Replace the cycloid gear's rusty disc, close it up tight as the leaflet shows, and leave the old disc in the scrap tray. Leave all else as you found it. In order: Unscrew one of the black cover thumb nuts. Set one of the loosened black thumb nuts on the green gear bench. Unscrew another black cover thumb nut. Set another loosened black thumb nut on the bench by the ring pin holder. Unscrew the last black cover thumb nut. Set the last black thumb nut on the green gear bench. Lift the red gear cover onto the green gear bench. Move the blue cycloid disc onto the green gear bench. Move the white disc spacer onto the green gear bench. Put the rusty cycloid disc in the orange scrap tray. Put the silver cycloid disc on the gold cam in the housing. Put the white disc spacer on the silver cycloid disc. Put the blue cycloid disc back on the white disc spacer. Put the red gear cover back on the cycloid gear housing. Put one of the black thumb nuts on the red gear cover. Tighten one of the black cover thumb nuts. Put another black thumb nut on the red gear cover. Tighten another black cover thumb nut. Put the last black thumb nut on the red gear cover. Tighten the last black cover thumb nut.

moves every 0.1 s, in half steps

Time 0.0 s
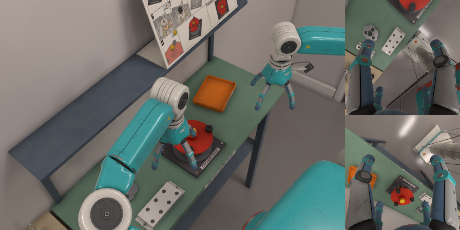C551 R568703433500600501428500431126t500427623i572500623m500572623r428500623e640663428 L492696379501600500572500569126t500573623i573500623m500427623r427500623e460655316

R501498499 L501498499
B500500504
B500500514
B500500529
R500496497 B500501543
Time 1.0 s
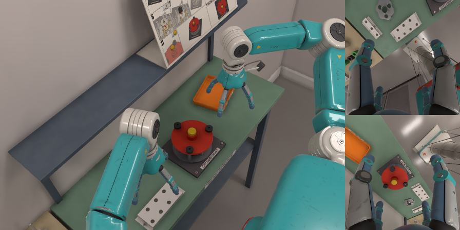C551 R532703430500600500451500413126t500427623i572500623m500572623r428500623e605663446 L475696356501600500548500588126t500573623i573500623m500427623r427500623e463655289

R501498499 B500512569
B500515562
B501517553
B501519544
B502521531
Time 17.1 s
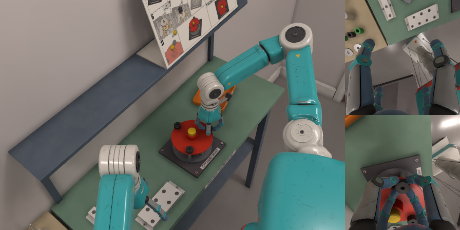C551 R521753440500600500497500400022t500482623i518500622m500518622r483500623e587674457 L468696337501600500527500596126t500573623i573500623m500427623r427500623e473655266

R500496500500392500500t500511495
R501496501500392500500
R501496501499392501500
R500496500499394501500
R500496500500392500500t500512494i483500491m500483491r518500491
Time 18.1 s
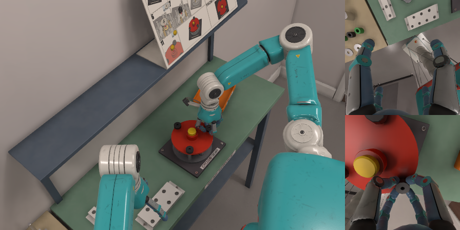C551 R521753440500600500595500533021t500483623i518500622m500518622r483500623e587674457 L468696337501600500527500596126t500573623i573500623m500427623r427500623e473655266

R500496500500392500500
R500496500499392501500
R500496500499392501500
R500496500499394501500
R500496500500392500500e499494499
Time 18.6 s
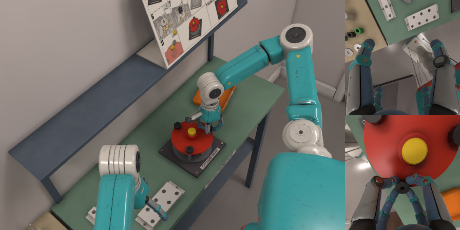C551 R521753440500600500522500598021t500483623i518500622m500518622r483500623e587675457 L468696337501600500527500596126t500573623i573500623m500427623r427500623e473655266

R500496500500392500500
R500496500499394501500
R500496500499394501500
R500496500499392501500
R500496500500392500500
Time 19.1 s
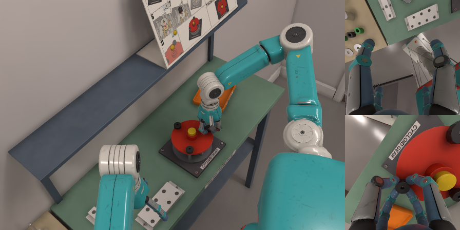C551 R521753440500600500421500562021t500482623i518500622m500517622r483500623e587674457 L468696337501600500527500596126t500573623i573500623m500427623r427500623e473655266

R500496500500394500500
R500496500499392501500
R501496499499400501500
R501496499500438500500
R501496499500478500500
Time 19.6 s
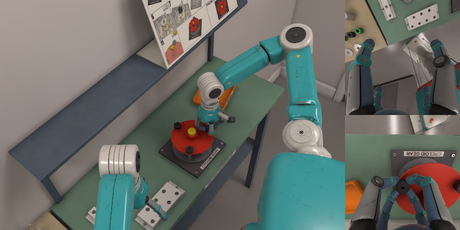C551 R521753440500600500401500488021t500482623i518500622m500517622r483500623e587674457 L468696337501600500527500596126t500573623i573500623m500427623r427500623e473655266

hold
hold
R501496499500502500500t500512495i484500492m499484492r517500492
R501496499500506500500t500504499i494500498m500494498r506500498
R501496499500516500500t500499500i501500500m500501500r499500500
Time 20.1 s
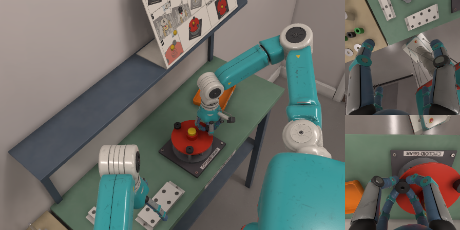C551 R521753440500600500400500492023t500481624i518500623m500518623r482500623e587674457 L468696337501600500527500596126t500573623i573500623m500427623r427500623e473655266

R501496499500532500500t500498500i502500500m500502500r498500500
R501498499500562500500t500497499i503500499m500503499r497500499
R501498499501592499500t500497499i503500499m500503499r497500499
R503498500501604499500i503500500m500503500e496494499
R501498501500606500500i501500500m500501500
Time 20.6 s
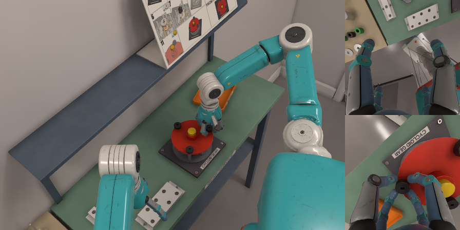C551 R521753440500600500421500561030t500477623i522500622m500522622r478500622e587674457 L468696337501600500527500596126t500573623i573500623m500427623r427500623e473655266

R500496500501606501500i501500501m500501501r498500501
R503498500500606500500i501500501m500501501
R503498500500608500500t500499501m500502501
R501498499501606499500i501500500r499500500
R501498499501606499500
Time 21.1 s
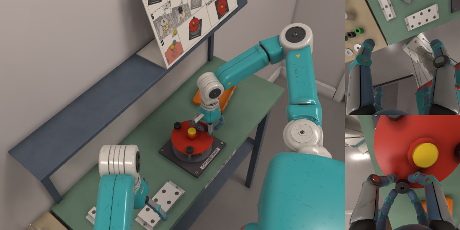C551 R521753440500600500510500600033t500476623i523500623m500523623r477500623e587674457 L468696337501600500527500596126t500573623i573500623m500427623r427500623e473655266

R500498500500606500500
R501496501501606501500
R503496500503606500500
R501498499500606500500
R501498499500608500500
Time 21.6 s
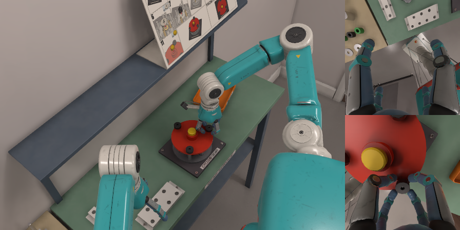C551 R521753440500600500590500545034t500476624i524500623m500523623r476500623e587674457 L468696336501600500527500596126t500573623i573500623m500427623r427500623e473655266

R501498499500608500500
R501498499501606499500e496494499
R503496500501606499500
R500496500501606501500
R503498500500606500500
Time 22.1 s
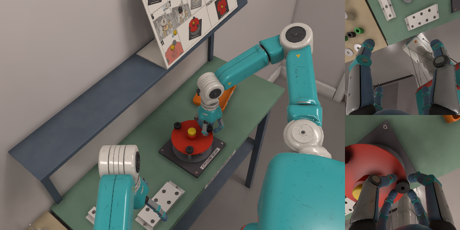C551 R521753440500600500585500447034t500476624i524500623m500523623r476500623e587674457 L468696336501600500527500596126t500573623i573500623m500427623r427500623e473655266

R501498499500606500500
R501498499501606499500
R501498499501606499500
R500498500500606500500
R500496500500606500500
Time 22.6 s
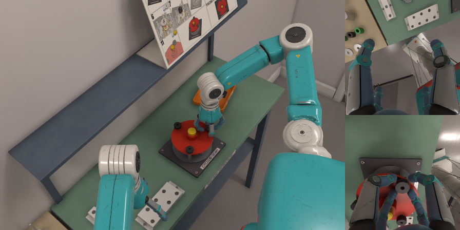C551 R521753440500600500501500400034t500476624i524500623m500523623r476500623e587674457 L468696337501600500527500596126t500573623i573500623m500427623r427500623e473655266

R503496500500608500500
R503498500501608499500
R501498499501606499500
R501498499500598500500e499492499
R503498500500562500500
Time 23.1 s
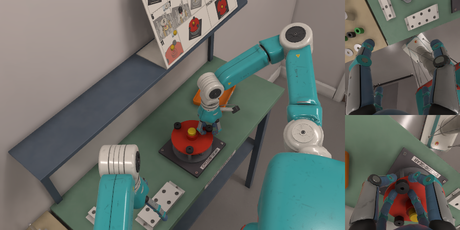C551 R521753440500600500419500441034t500476624i524500623m500523623r476500623e587674457 L468696337501600500527500596126t500573623i573500623m500427623r427500623e473655266

R500496500
hold
hold
Rt500505500i496500500m500496500r504500500
Rt500506500m500495500r505500500
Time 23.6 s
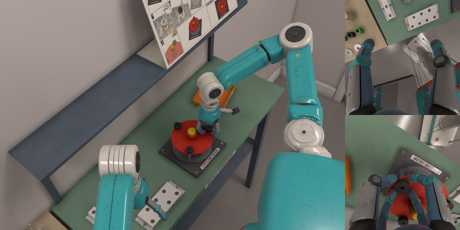C551 R521753440500600500417500444030t500479624i522500623m500522623r478500623e587673457 L468696336501600500527500596126t500573623i573500623m500427623r427500623e473655266

R503498500500496500500t500506499i496500500r505500500
R503498500500494500500t500506499i495500500m500495500r505500500
R501498499500488500500t500500499m500499500r501500500
R501498499500476500500i495500500
R501498499500444500500t500505498i495500498m500494497r507500497
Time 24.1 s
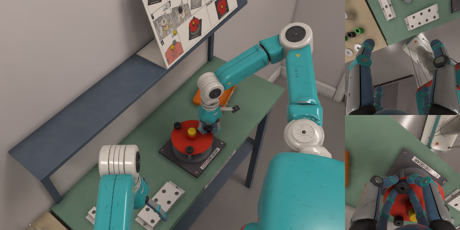C551 R521753440500600500427500431026t500480623i518500624m500520624r480500624e587673457 L468696336501600500527500596126t500573623i573500623m500427623r427500623e473655266

R500498500499410501500t500512495i488500494m500485493r516500493
R500498500499396501500t500514495i485500492m500482492r519500491
R501496499499394501500i485500492
R501496499500392500500m500484492 L501498499
R501496499500392500500t500513494i484500492m500483492r518500491
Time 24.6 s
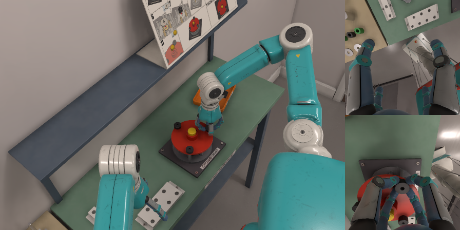C551 R521753440501600500517500402022t500483623i517500623m500518623r482500623e587674457 L468696337501600500527500596126t500573623i573500623m500427623r427500623e473655266

R500496497499392501500t500514493i483500491m500482490r519500490
R501496499499392501500t500515492i482500490m500481489r520500489
R501496499499394501500t500516491i480500488m500479488r522500488
R501496499499394501500i479500488m500478488r523500487
R501496499499392501500t500516491
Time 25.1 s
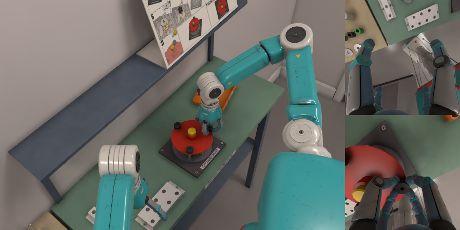C551 R521753441500600500593500463021t500483623i517500623m500518623r482500623e587674457 L468696337501600500527500596126t500573623i573500623m500427623r427500623e473655266

R503496497500392500500
R503496497500394500500
R503496497500394500500e499494499
R503496497499392501500
R503496497499392501500
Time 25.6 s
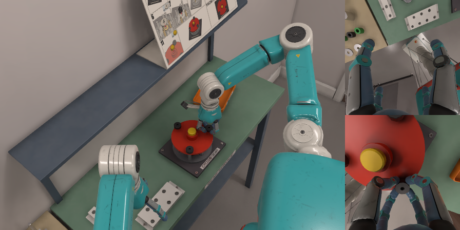C551 R521753440500600500580500560021t500483623i517500623m500518623r482500623e587674457 L468696337501600500527500596126t500573623i573500623m500427623r427500623e473655266

R503496497500392500500
R501496499500392500500
R501496499499394499500
R503496500500394500500
R503496500499394501500
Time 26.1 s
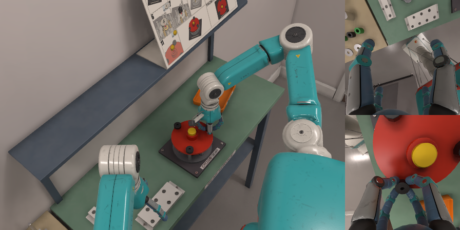C551 R521753440500600500491500600021t500483623i517500623m500518623r482500623e587674457 L468696337501600500527500596126t500573623i573500623m500427623r427500623e473655266

R503496500500392500500
R503496500500392500500
R503496500500394500500
R503496500500392500500
R501496499500392500500e499494499
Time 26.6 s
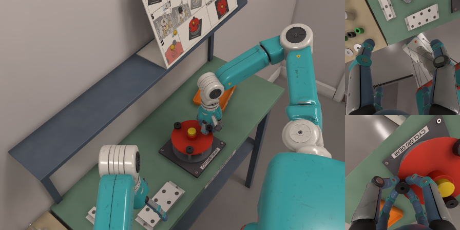C551 R521753440500600500416500553021t500483623i517500623m500518623r482500623e587675457 L468696336501600500527500596126t500573623i573500623m500427623r427500623e473655266

R501496499500392500500
R501496499499400501500
R501496499499438499500
R500496500500480500500
R500496500500496500500
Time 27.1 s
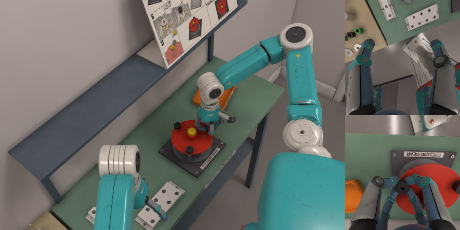C551 R521753440500600500401500488021t500483623i517500623m500518623r482500623e587674457 L468696337501600500527500596126t500573623i573500623m500427623r427500623e473655266

hold
hold
R501496499500502500500t500512494i484499492m499483492r517499491
R501496499500506500500t500504499i494500498m500494498r506500498
R501496499500516500500t500499500i501500500m500501500r499500500
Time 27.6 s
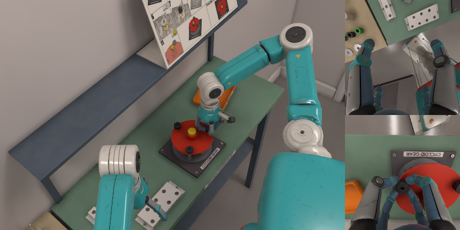C551 R521752440500600500400500491023t500482624i518500623m500518623r481500623e587674457 L468696337501600500527500596126t500573623i573500623m500427623r427500623e473655266

R501496499500532500500t500498500i502500500m500502500r498500500
R503498500500560500500t500497499i503500499m500503499r497500499
R501498501500586500500t500496499i504500499m500504499r497500499
R500498500501598499500i504500500m500503500r497500500
R501498499501600499500t500498500
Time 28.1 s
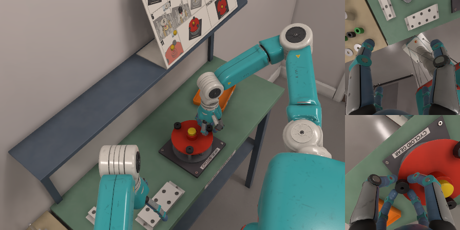C551 R521752440501600500419501558032t500477623i522500622m500523623r477500623e587674457 L468696336501600500527500596126t500573623i573500623m500427623r427500623e473655266

R503498500501600501500
R503496500501600501500t500499500m500501500
R503496500500600500500
R501498499500600500500
R500498500501600499500e497494500
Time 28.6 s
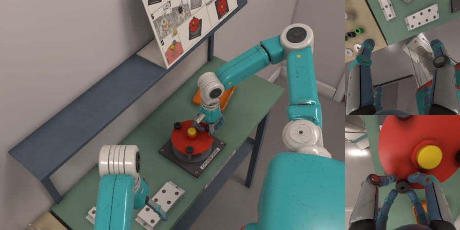C551 R521752440500600500490500600034t500476623i523500623m500524623r477500623e588674457 L468696336501600500527500596126t500573623i573500623m500427623r427500623e473655266

R501498499501600499500
R501496499500600500500
R503498500500600500500
R501498501501600501500
R500498500501600501500
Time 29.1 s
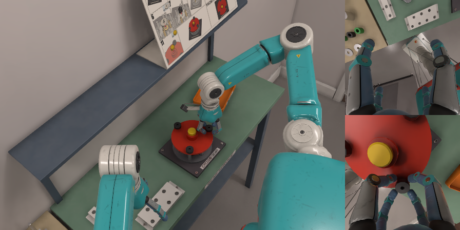C551 R521752440500600500582500558034t500476623i523500623m500524623r477500623e587674457 L468696336501600500527500596126t500573623i573500623m500427623r427500623e473655266

R501496499500600500500
R501496499500598500500
R503498500501598499500
R503498500501592499500
R500498500500558500500
